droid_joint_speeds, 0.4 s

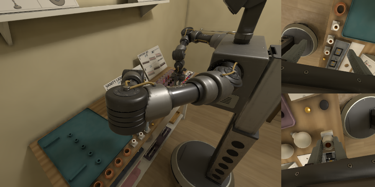R joints 95 27 -118 127 -66 -12 100, 390 -193 85, 0 1 -100, -100 6 0, 26. L joints 115 66 -120 131 -78 3 -119, 373 410 182, 0 0 -100, 100 -3 0, 100. Torso joints 767. Base. Camera 65 755 722, 50 -63 -59, -81 -58 -7

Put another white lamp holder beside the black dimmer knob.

[-0.08, 0.14, -0.06, 0.01, 0.02, -0.14, -0.17, 0.82, 0.00, 0.00, 0.00, 0.00, 0.00, 0.00, 0.00, 0.10, 0.000, 0.000, 0.000, 0.000]
